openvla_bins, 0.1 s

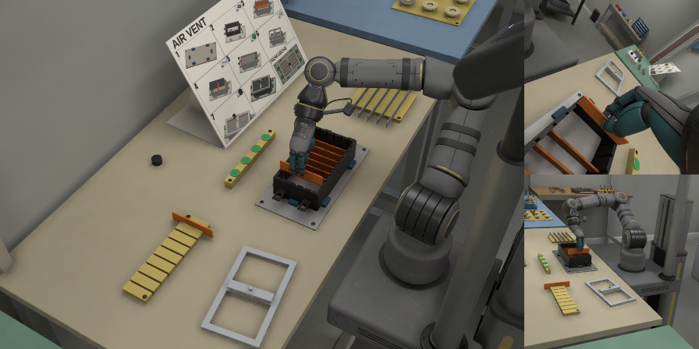R 86 -12 1370, 0 73 68, -48 60 -64, 0, tips 12 32 104, 20 46 105, 5 45 105. Base. Camera 1922, -2 -70 -71

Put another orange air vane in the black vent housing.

128 129 129 128 126 127 0 128 128 128 128 128 128 128 128 128 128 128 128
